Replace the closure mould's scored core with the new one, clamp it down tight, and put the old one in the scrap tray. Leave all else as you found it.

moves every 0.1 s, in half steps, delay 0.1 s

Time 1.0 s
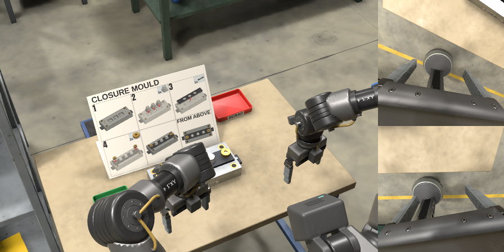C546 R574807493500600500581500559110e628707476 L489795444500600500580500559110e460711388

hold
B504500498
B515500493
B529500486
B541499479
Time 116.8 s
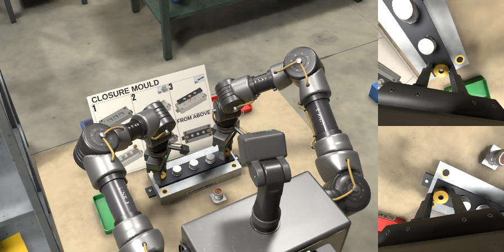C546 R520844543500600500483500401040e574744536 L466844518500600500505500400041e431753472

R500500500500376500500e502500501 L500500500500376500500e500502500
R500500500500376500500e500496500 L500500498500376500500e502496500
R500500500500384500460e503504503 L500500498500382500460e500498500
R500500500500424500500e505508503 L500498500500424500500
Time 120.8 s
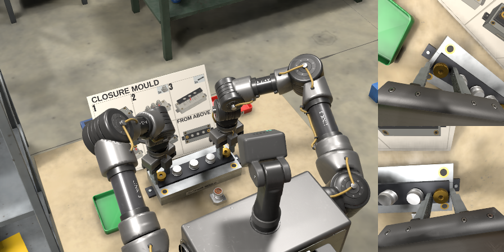C546 R521844543500600500582500557041e578754540 L466844518500600500567500574041e441739471

hold
R500500500500492500500 L500500498500492500500
R500500500500452500500 L500500498500452500500
R500500500500408500500 L500500500500408500500
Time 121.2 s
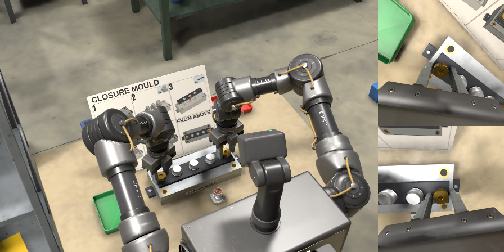C546 R521845543500600500574500568041e578754540 L466844518500600500557500582041e441739471

R500498498500384500500e494478493 L500500500500386500500
R500498498500380500500e494476491 L500500500500382500500
R500498500500380500500e494478493 L500500500500380500500
R500500500500380500500e494480493 L500500500500380500500
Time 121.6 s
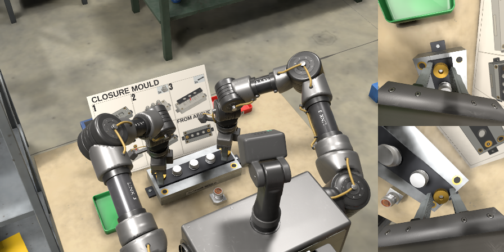C546 R521844543500600500499500600041e576750539 L466844518500600500477500597041e436745471

R500500500500380502500e494478493 L500498500500380500500
R500500500500380500500e494478491 L502502500500380500500
R500498500500380500500e494478491 L500500500500382502500
R502500500500378500500e491480490 L500500498500380500500
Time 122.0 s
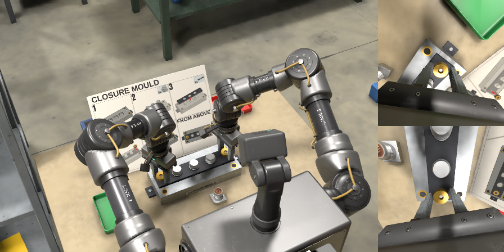C546 R521845543500600500423500564041e575745537 L466845518500600500411500546041e433750472

R500498500500380502500e499492496 L500498500500380500500
R500500500500378500500e500498500 L500500500500380500500e492520502
R500500500500380500500e500500500 L500500502500382500500e499506502
R500500500500380500500e500502502 L500500500500380500500e502496501
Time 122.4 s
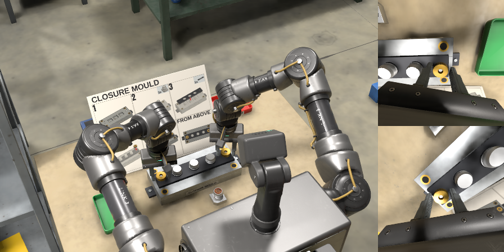C546 R521844543500600500402500482041e574744536 L466844518500600500407500462041e431754472

R500500500500382500500e500496498 L500500498500380500500e502496500
R500500500500378500500e500500500 L502500500500380500500e502498500
R500500498500380500500e500498500 L500500500500380500500e500502502
R500500500500378502500e502502501 L500500500500378500500e502498501
